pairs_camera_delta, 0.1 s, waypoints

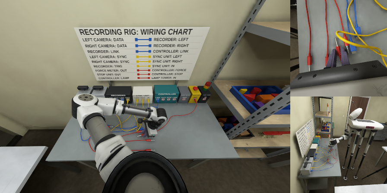R -7 258 664, -41 69 60, -21 -71 68, 14. Base. Head 0 46. Camera 672, 0 -70 -72

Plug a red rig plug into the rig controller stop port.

position x=+0 y=+0 z=-1 grip=-14 | base forward=+0 left=+1 turn_left=+0.0 | head pan=+0.1 tilt=+0.0
